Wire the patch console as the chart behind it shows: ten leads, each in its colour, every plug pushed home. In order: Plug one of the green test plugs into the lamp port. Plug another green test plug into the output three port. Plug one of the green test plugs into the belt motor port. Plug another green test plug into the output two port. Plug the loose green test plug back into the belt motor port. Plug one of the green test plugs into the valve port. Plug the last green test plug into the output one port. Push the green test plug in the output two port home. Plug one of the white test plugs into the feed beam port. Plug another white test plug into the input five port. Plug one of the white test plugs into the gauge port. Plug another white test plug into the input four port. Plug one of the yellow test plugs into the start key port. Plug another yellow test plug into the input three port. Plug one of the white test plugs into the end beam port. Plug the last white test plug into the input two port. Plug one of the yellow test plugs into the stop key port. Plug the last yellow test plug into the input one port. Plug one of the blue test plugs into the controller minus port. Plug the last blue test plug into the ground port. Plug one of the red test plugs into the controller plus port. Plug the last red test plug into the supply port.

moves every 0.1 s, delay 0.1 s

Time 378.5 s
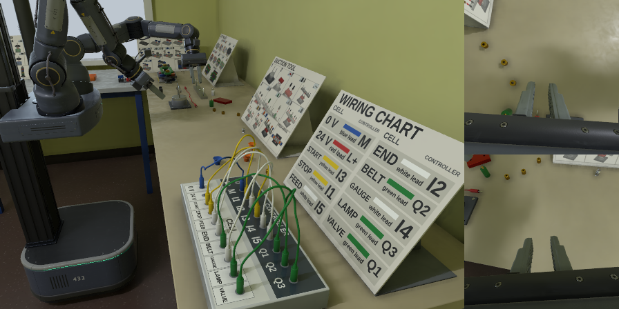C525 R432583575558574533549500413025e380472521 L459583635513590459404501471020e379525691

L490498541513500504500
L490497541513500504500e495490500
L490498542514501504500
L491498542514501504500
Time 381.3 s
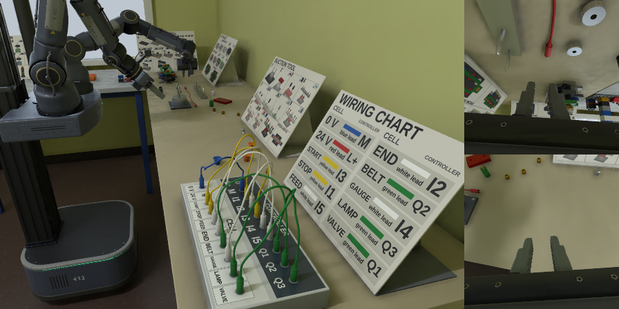C525 R432583575558574533549500413025e379472521 L432597741481571568404500474020e372522696

L499501499501500500504
L498503499
L497508499
L497511500
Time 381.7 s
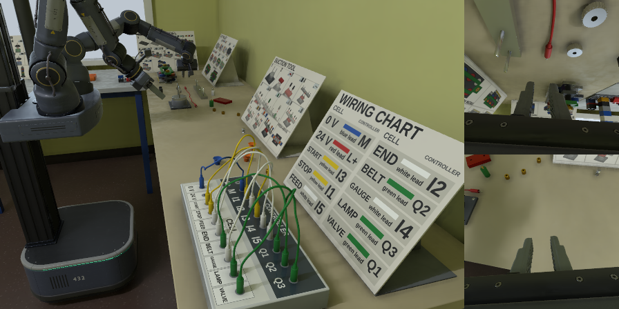C525 R432583575558574533549500413025e379472521 L432599741481571568404500474024e372522696

L496516500500501500497
L496519501e501513504
L496521501
L496520501
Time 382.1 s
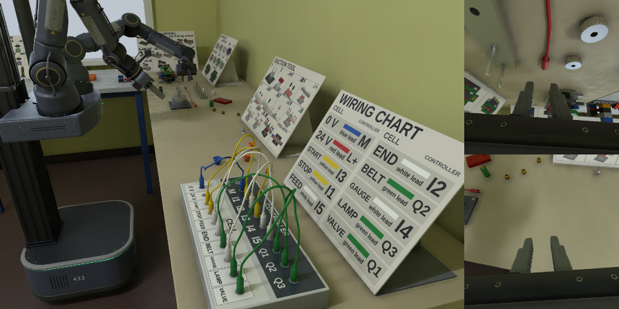C525 R432583575558574533550500413025e379472521 L430605742482571568403500475021e372525696

L497517500
L498513500
L498509499
L498506499
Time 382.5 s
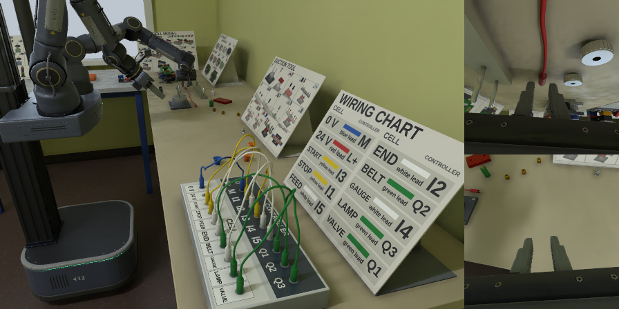C525 R432583576558574533549500413025e379472521 L430612742482571568403500475021e373530697

hold
L499501499
hold
hold
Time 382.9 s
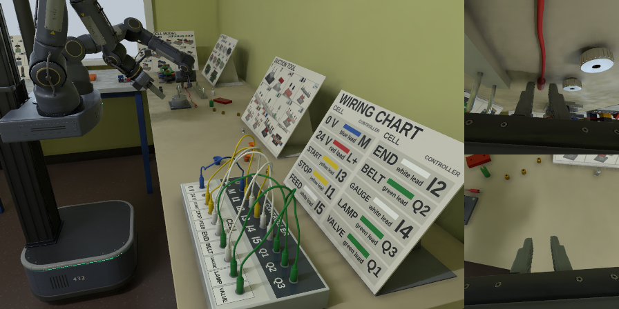C525 R432583576558574533549500413025e379472521 L429614742482571568403500475021e374531697

hold
L500499500500500500479
hold
L499499499
hold
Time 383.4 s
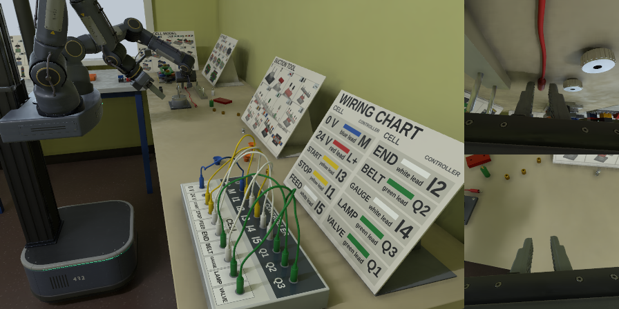C525 R432583576558574533549500413025e379472521 L429614742482571568403500475013e374531697

hold
hold
hold
hold
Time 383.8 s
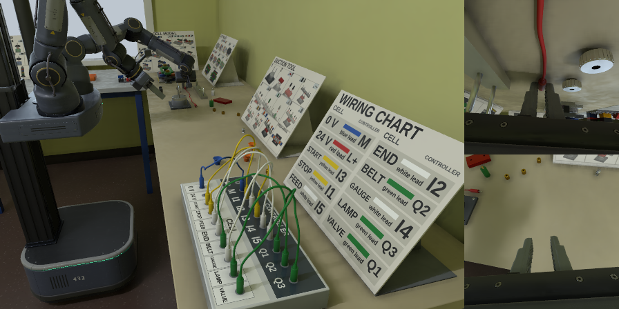C525 R432583576558574533549500413025e379472521 L429614742482571568403500475010e374531697

L500497499
L500496499
L500493498
L499491497
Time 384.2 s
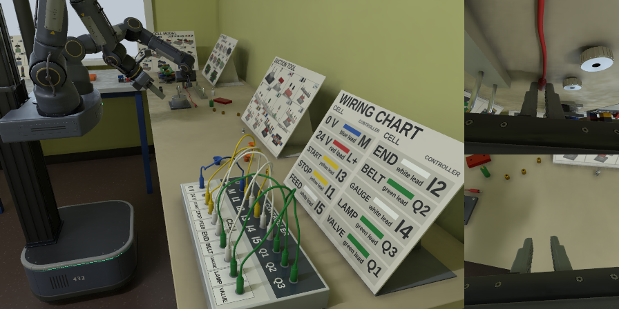C525 R432583576558574533549500413025e379472521 L429613742482571568403500475010e374530697

L500487496499500499500
L500485496
L501483494497500499500
L502480491496500498500e493489502
